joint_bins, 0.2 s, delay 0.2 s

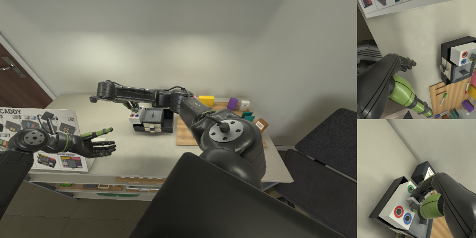R joints 61 41 -57 81 26 -110 75, 544 -386 136, -24 -15 -96, 51 -86 0, 2, tips 16 38 124, 24 56 125, 7 54 125, -10 43 56, -22 42 51. L joints 67 3 -67 67 91 -74 110, 464 -177 178, -46 -85 -24, -28 -12 95, 96, tips 15 12 123, 21 -106 124, 4 -106 125, -13 -107 122, -28 -104 102. Torso joints 451. Base. Head -58 47. Camera 67 -70 620, 36 -58 -73, -85 -53 0

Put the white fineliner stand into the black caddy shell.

126 130 129 132 129 129 128 0 128 128 128 128 128 128 128 128 128 128 128 128 128 128 128 128 128 128 128 128 128 128 255 128 128 128 128 128 128 128 128 128 128 128 128 128 128 128 128 128 128 128 128 128
